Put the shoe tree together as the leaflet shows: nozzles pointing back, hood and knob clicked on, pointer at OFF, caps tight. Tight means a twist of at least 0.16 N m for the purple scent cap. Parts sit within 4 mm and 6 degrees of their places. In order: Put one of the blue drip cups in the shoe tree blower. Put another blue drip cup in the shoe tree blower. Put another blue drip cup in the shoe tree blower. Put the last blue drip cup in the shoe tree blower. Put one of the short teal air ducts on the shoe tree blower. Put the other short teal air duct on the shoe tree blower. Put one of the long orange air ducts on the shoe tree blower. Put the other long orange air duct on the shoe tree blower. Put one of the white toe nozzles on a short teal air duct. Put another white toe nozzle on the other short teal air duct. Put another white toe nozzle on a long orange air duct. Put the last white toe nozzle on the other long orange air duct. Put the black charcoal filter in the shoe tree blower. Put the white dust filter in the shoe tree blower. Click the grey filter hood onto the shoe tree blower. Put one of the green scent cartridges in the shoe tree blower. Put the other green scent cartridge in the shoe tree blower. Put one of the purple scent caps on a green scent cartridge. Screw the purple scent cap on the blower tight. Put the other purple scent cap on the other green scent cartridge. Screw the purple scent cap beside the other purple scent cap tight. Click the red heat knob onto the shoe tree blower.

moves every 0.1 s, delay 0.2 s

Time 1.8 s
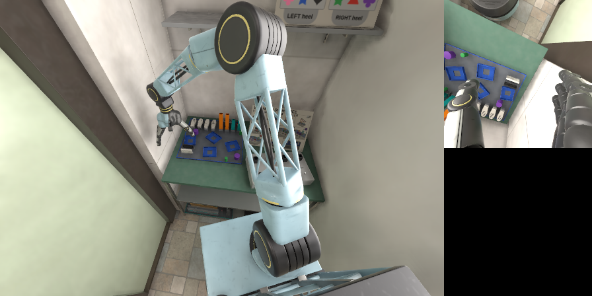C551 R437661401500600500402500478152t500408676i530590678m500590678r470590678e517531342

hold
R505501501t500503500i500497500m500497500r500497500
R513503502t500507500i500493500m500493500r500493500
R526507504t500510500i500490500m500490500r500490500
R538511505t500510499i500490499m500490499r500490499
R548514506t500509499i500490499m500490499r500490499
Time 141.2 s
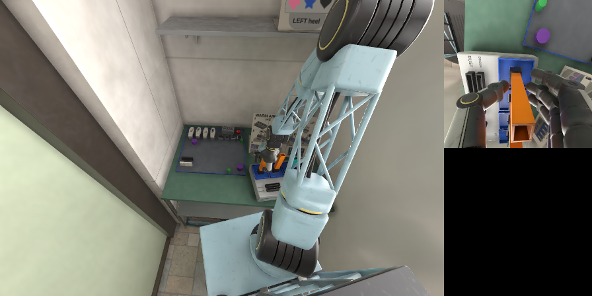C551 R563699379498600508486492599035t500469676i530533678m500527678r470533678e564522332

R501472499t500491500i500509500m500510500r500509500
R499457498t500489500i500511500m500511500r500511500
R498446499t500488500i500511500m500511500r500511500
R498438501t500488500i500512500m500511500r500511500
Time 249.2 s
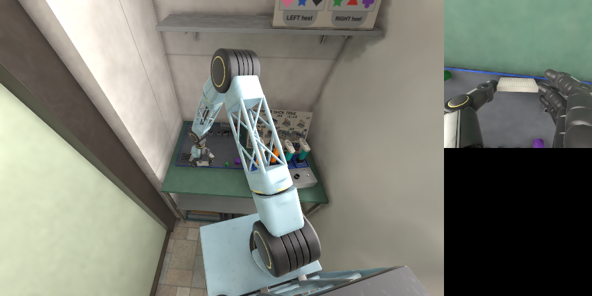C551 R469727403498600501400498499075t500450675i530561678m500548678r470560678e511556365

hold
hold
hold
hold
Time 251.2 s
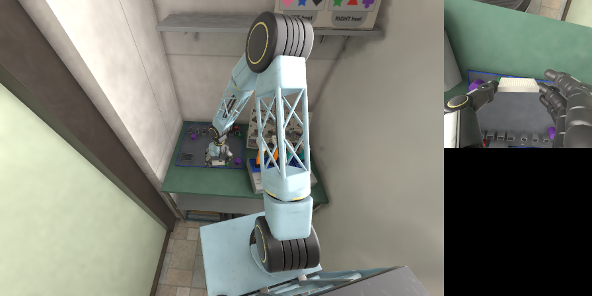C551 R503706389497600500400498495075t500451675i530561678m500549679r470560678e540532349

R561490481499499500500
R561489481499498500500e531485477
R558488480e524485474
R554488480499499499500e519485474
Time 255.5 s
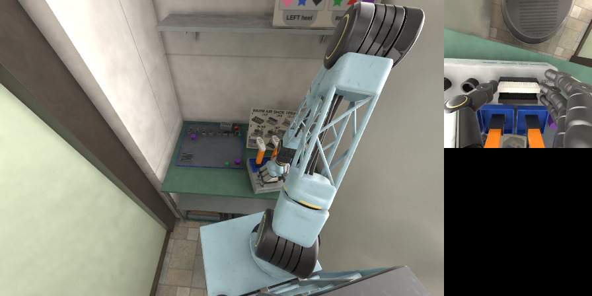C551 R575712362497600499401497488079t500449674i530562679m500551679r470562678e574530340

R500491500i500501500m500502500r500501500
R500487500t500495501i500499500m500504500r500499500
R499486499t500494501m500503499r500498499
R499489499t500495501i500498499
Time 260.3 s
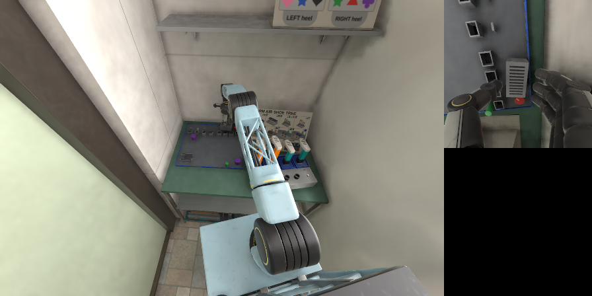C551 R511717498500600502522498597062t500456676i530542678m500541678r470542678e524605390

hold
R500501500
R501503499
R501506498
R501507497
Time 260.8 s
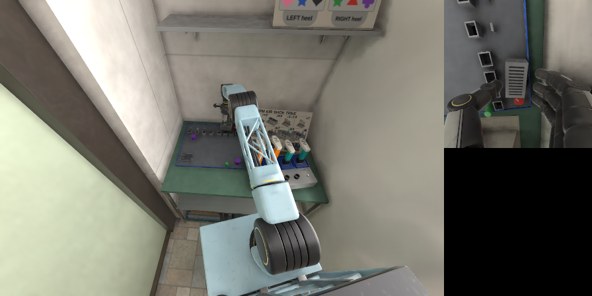C551 R511717498500600503522497597062t500456676i530542678m500541678r470542678e524605390

R500506497
R500506498
R500506499
R500507500
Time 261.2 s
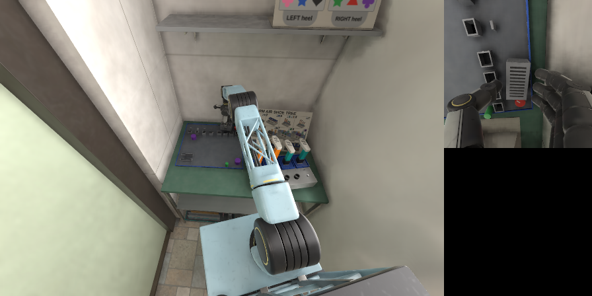C551 R512720497500600502522498597062t500456676i530542678m500541678r470542678e524605390

R500506500
R500506500
R500506500
R500506500
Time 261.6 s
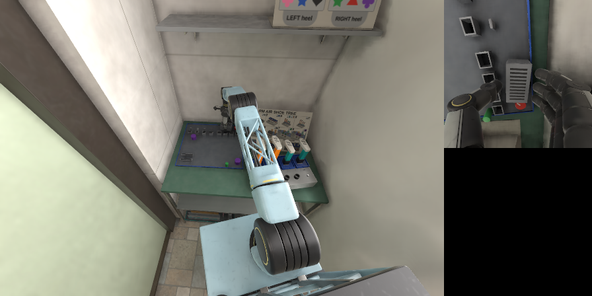C551 R512723497500600502522498597062t500456676i530542678m500541678r470542678e524607390

R500506500
R500506499
R500506499
R500505500
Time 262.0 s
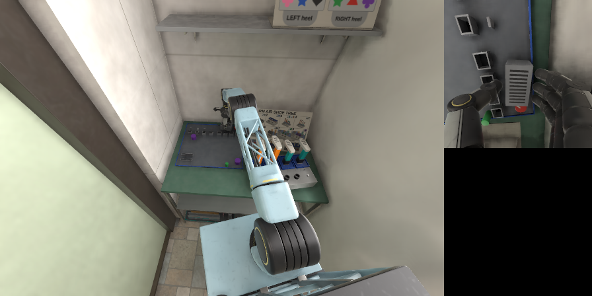C551 R512725497500600502522498597062t500456676i530542678m500541678r470542678e524608390

hold
hold
hold
Rt500502500i500498500m500498500r500498500
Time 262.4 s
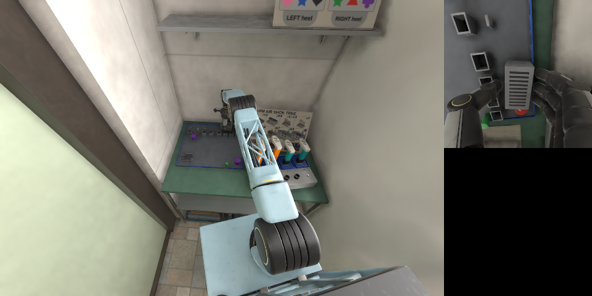C551 R512727497500600503522497597062t500456676i530542678m500541678r470542678e524609390

Rt500506500i500494500m500494500r500494500
Rt500509500i500491500m500491500r500491500
Rt500505500i500495500m500495500r500495500
Rt500505500i500495500m500495500r500495500
Rt500501500i500499500m500499500r500499500
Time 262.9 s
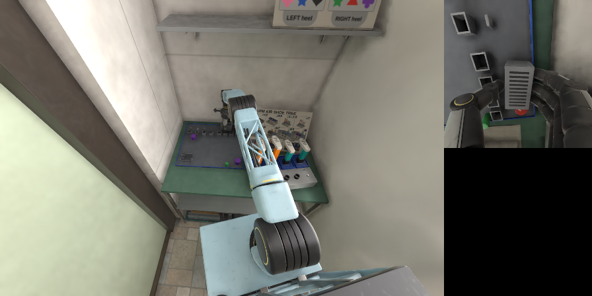C551 R512727497500600503522497597049t500462676i530535678m500535678r470535678e524609390

Rt500509498i500495499m500495499r500495499
Rt500517495i500492498m500492498r500492498
Rt500520494i500490497m500490497r500490497
Rt500517495r500491498
Rt500517496i500490498m500490498r500490498
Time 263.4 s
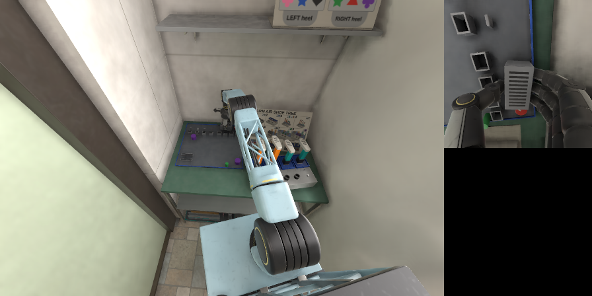C551 R512727497500600502522497597045t500465675i530533678m500533678r470533678e524609390

Rr500491498
Ri500491498
Rt500516496m500491498
R501492500r500492498
R501482500t500515496
R502465500i500492498
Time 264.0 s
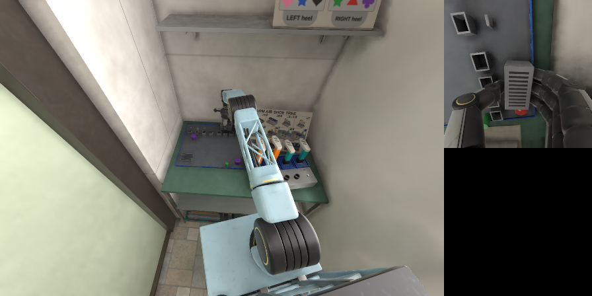C551 R512726496500600502522498597045t500465675i530533678m500533678r470533678e524609390

R502451500m500492498
R505442494e499454487
R508440484500499500500e499443483
R512445474500498500500
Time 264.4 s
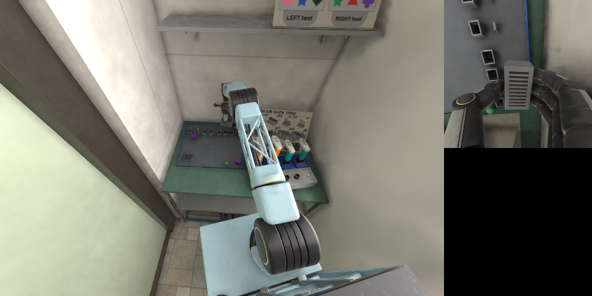C551 R513709496500600503522497597045t500465675i530533678m500533678r470533678e524596387

R515454468499497500500
R517462463499497500500
R518466458499497500500
R518467452499496500500
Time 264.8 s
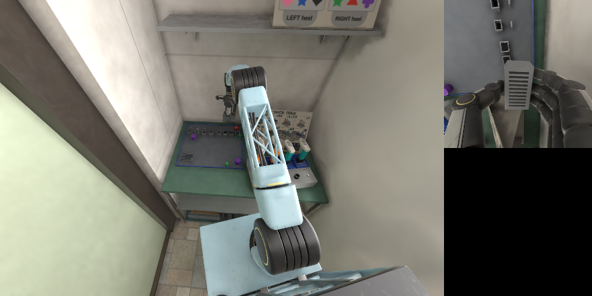C551 R518690484500600504519496598045t500465675i530533678m500533678r470533678e526570377

R522469448499496500500
R526471446499496500500
R529471444499496500500
R529470444498496499500
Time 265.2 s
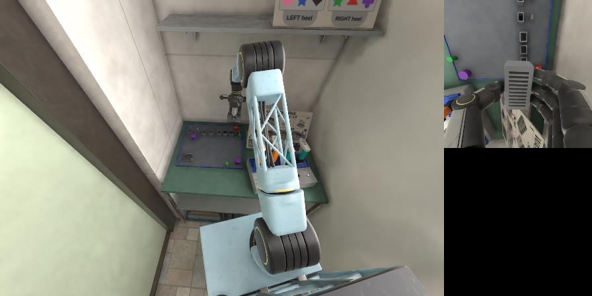C551 R527677464499600504514496599045t500465675i530533678m500533678r470533678e531547363

R528472444498495499500
R527475444499495500500
R528479443499496500500
R529481442499496500500
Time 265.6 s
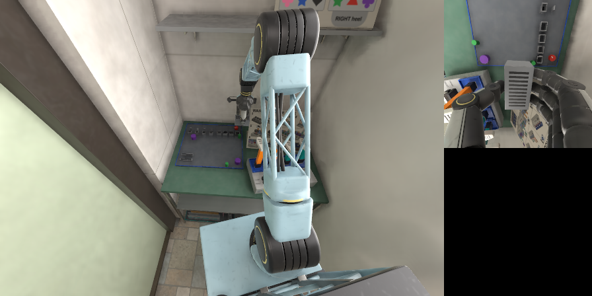C551 R538666441499600504507496600045t500465675i530533678m500533678r470533678e537529344

R529485441498496500500
R530489439498495500500
R531492438499495499500
R531495438499496499500
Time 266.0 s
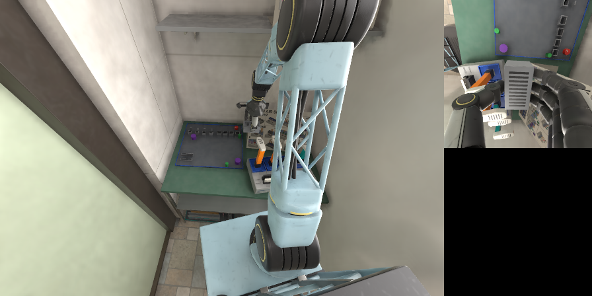C551 R549660418499600504501496600045t500465675i530533678m500533678r470533678e543517326

R530497439499496500500
R529499440499496500500
R530502440499496500500
R530505441499496500500
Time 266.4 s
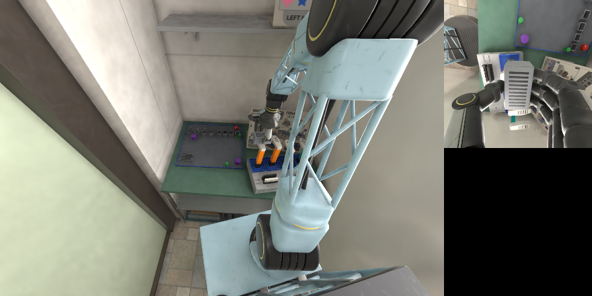C551 R561658393499600505495495600045t500465675i530533678m500533678r470533678e547509307

R528517445498496500500
R523533452499496499500
R515550465499497499500
R508560479
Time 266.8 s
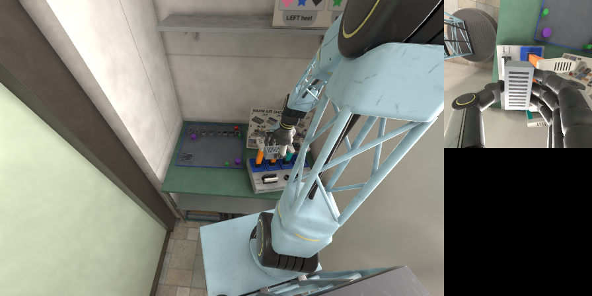C551 R572665371499600504489496599045t500465675i530533678m500533678r470533678e550507298

R504562491
R503559498
R501549501
R500536501
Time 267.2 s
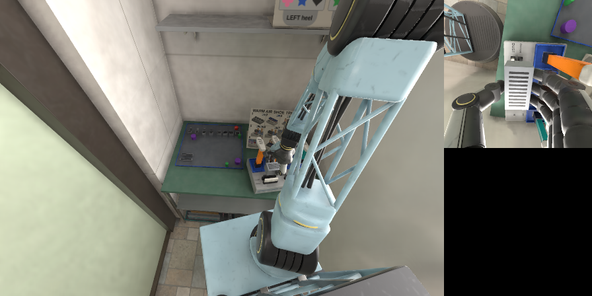C551 R574689365499600503488497599045t500465675i530533678m500533678r470533678e557514319

R500521501
hold
R500501500
hold
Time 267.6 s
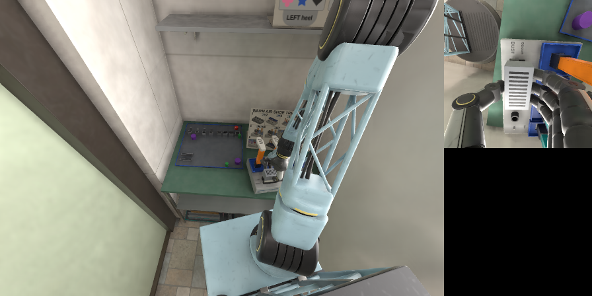C551 R574700365499600503488497599045t500465675i530533678m500533678r470533678e562520330

hold
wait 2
R499499498
R499501498
R500503499
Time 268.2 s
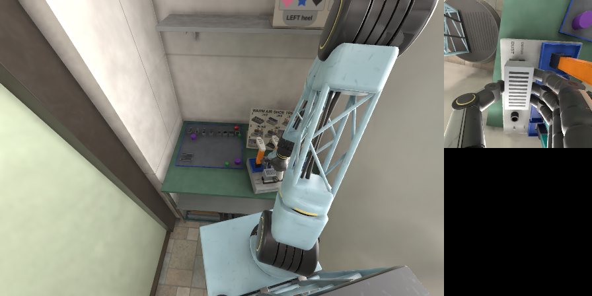C551 R574700365499600504488496599045t500465675i530533678m500533678r470533678e562520329

R500505500
R500506500
R500506500
R500506500
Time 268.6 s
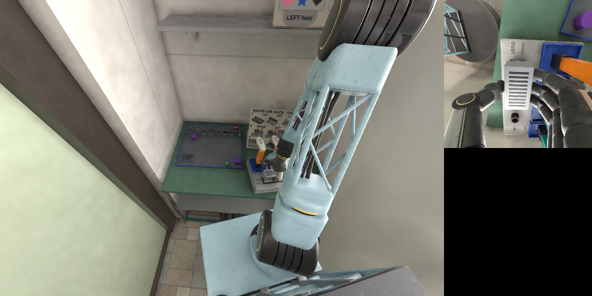C551 R574701365499600503488496599045t500465675i530533678m500533678r470533678e563521331

R500505501
R499505500
R499506500
R500506500
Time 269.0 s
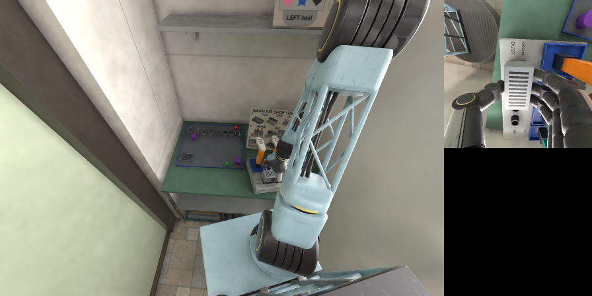C551 R574704365499600504488496599045t500465675i530533678m500533678r470533678e564523333

R500506501
R500506500
R500506499
R501506499
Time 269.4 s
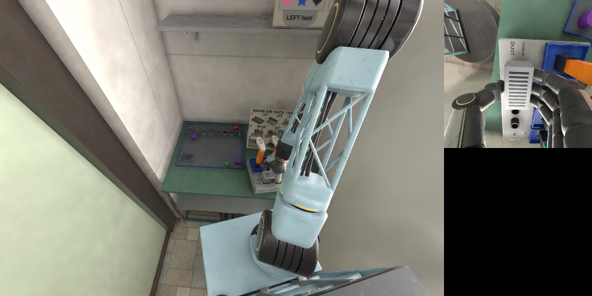C551 R574706365499600504488496599045t500465675i530533678m500533678r470533678e565525336

R500500500
hold
hold
hold
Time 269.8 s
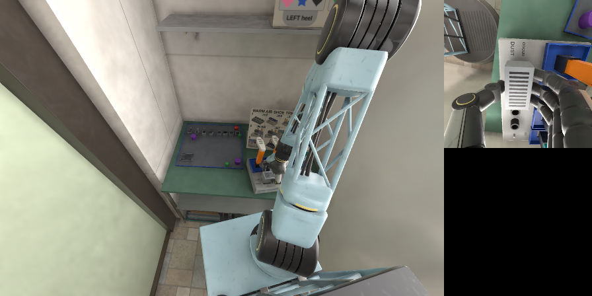C551 R574706365499600504488496599045t500465675i530533678m500533678r470533678e565525336

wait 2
Rt500516496i500490498m500490498
R501499499
R501498498
R501498497
R501500498
R501502499
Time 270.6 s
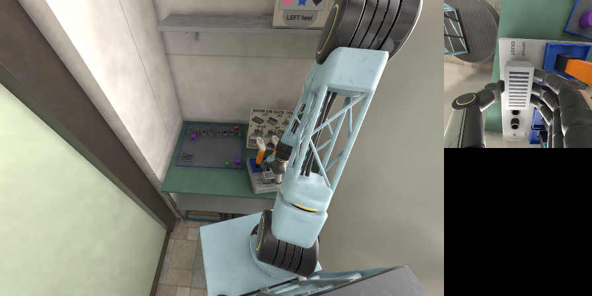C551 R574706364499600504488496599045t500465675i530533678m500533678r470533678e566525335

R500504500
R500505500
R499507500
R500500500
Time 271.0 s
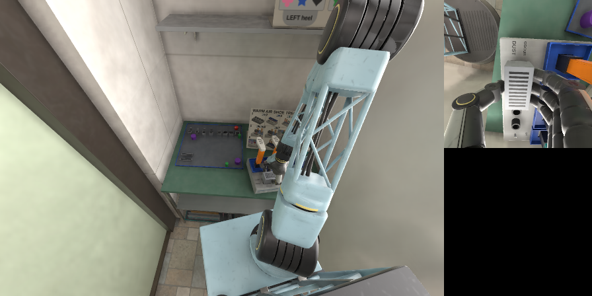C551 R575707364499600504488496599045t500465675i530533678m500533678r470533677e566525336

hold
hold
R500500500
hold
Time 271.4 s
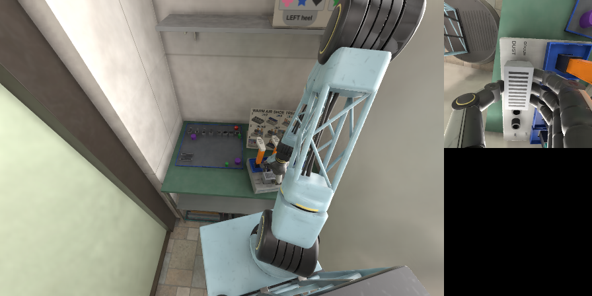C551 R575707364499600504488496599045t500464676i530533677m500533677r470533677e567525336

hold
hold
R500498500
R500497500
R499498501498500500500
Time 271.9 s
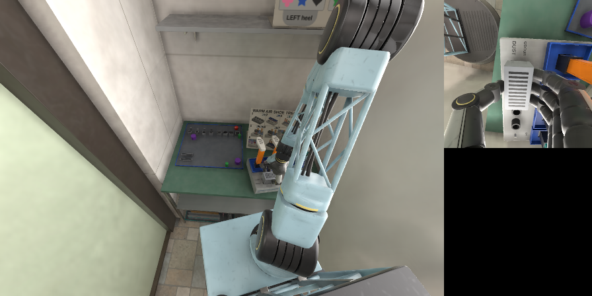C551 R575706364499600504488496599045t500464676i530533678m500533677r470533677e566525335

R499500502497500499500
R499502503497500499500
R499504502
R500506500
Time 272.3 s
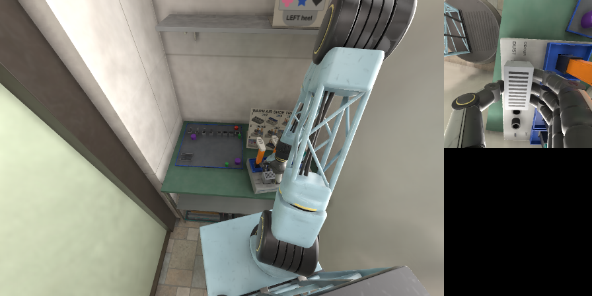C551 R574706364500600501488499599045t500464676i530533678m500533677r470533677e563525337

R500507500
R500506500
R499505500
R500506500
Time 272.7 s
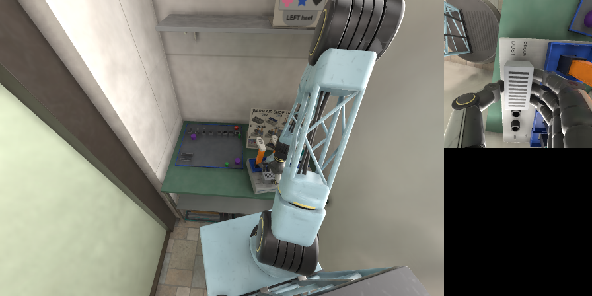C551 R574709365500600500488500599045t500464676i530533678m500533677r470533677e563527340

R500506500
R500506500
R499505500
hold
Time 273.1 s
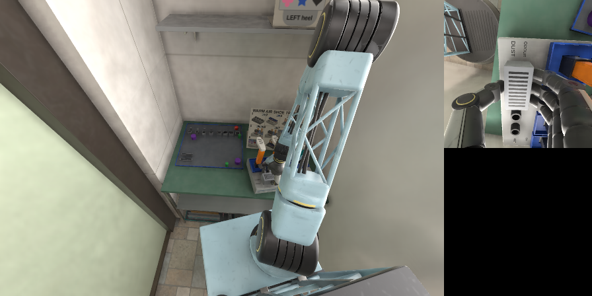C551 R574711365500600500488500599045t500464676i530533678m500533677r470533677e564529342

hold
R500500500
hold
hold
hold
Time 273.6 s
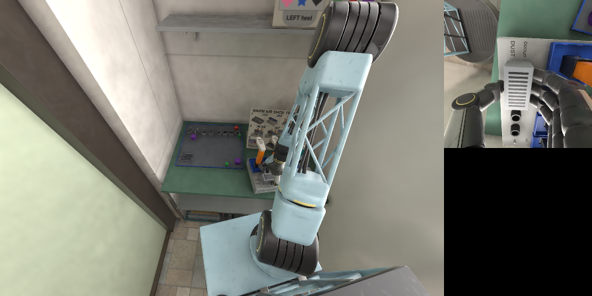C551 R574712365500600500488500599045t500464676i530532677m500532677r470533677e565529342

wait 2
R499500500t500513497i500494499m500494499r500494499
Rt500504499i500498500m500498500r500498500
Rt500499500i500501500m500501500r500501500
hold
Ri500501500m500501500r500501500
Rt500499500i500501500m500501500r500501500
Rt500497500i500503500m500503500r500503500
Rt500493500i500507500m500507500r500506500
Rr500506500
Rt500496500
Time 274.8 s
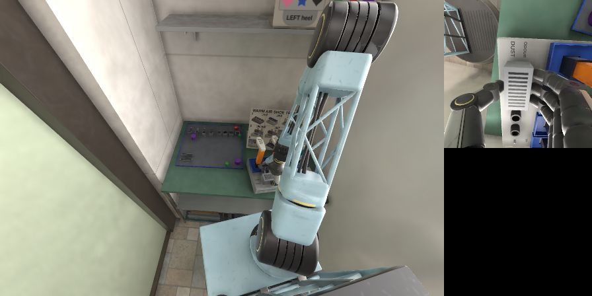C551 R574712365500600500488500599052t500461676i530536678m500536678r470536677e565529342

Rt500499500
hold
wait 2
R500493500
R501486500
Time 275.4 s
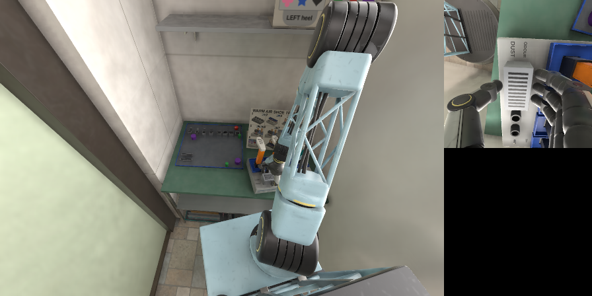C551 R574712365500600500488500599061t500456676i530541678m500541678r470541677e565529342

R501482500
R500484499
R500490500
hold
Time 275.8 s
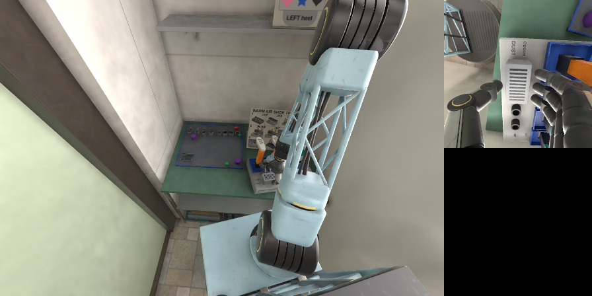C551 R574706365500600500488500599061t500456676i530541678m500541678r470541677e562525336

R500500500
hold
hold
R499491500t500503500i500497500m500497500r500497500
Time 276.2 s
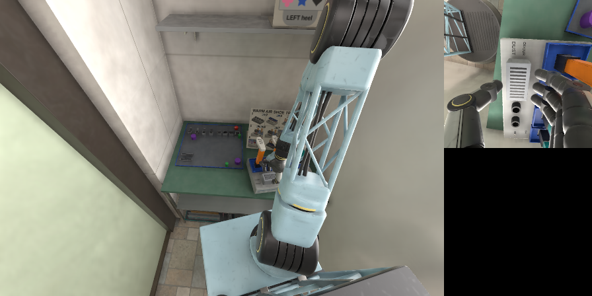C551 R574705365500600500488500599061t500456676i530541678m500541678r470541677e561524336

R496482499t500507500i500494500m500494500r500494500
R484475495t500510500i500490500m500491500r500491500
R470476491501500500500t500512500i500489500m500489500r500489500
R455490489t500503499i500499500m500499500r500499500
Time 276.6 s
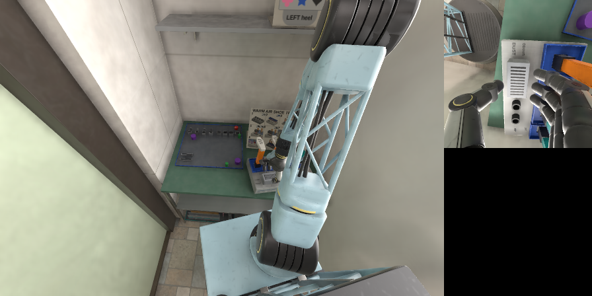C551 R572699364500600500488500599051t500461676i530535678m500536678r470535677e557520330

R445507487t500510497i500496499m500495499r500496499
R442519489t500502500i500498500m500499500r500499500
R459515494t500501500i500499500m500499500r500500501
R481506497t500508498i500495499m500495499r500495499
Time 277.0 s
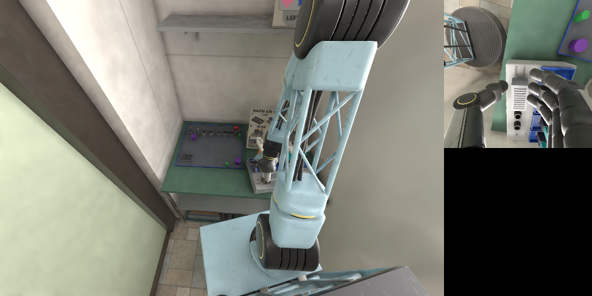C551 R552699360500600501488499599036t500470674i530530677m500530677r470530677e545518328

Rt500501501i500499501m500498501r500499501
Rt500501500i500499500m500500501r500499500
Rt500507499i500496500m500496500r500496500
R500500500t500499501i500500501m500499500r500500501
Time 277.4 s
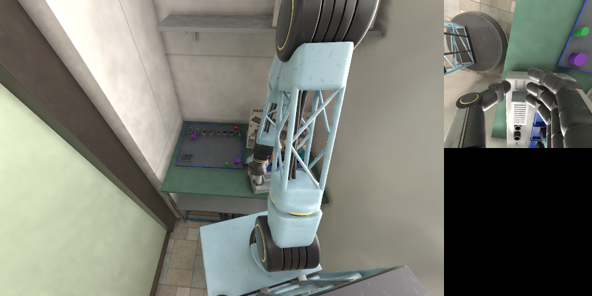C551 R547701359500600501488499599032t500473675i530528678m500528678r470528678e541519330

R500496501t500497501r500500501
R498488503i500502500r500501500
R491486511
R479494525
